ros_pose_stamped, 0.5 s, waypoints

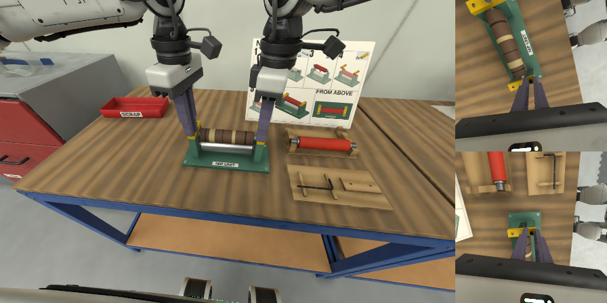R 468 -51 123, 0 0 -100, -97 23 0, 17. L 470 140 123, 0 0 -100, -97 23 0, 12. Base. Head 6 46. Camera 150 8 375, 69 7 -72, 10 -100 0
right_pose: {position: {x: 0.4683, y: -0.0509, z: 0.1229}, orientation: {x: -0.622, y: 0.783, z: -0.001, w: 0.001}}
right_gripper: {position: 0.0169}
left_pose: {position: {x: 0.4695, y: 0.1397, z: 0.1233}, orientation: {x: -0.622, y: 0.783, z: -0.002, w: 0.001}}
left_gripper: {position: 0.0119}
base: {forward: 0.0000, left: 0.0000, turn_left: 0.000}
head: {pan: 0.098, tilt: 0.798}

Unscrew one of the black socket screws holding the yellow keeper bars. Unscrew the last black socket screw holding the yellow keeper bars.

right_pose: {position: {x: 0.4679, y: -0.0507, z: 0.1225}, orientation: {x: -0.647, y: 0.762, z: -0.001, w: 0.001}}
right_gripper: {position: 0.0000}
left_pose: {position: {x: 0.4706, y: 0.1388, z: 0.1233}, orientation: {x: -0.647, y: 0.763, z: -0.002, w: 0.001}}
left_gripper: {position: 0.0000}
base: {forward: 0.0000, left: 0.0000, turn_left: -0.001}
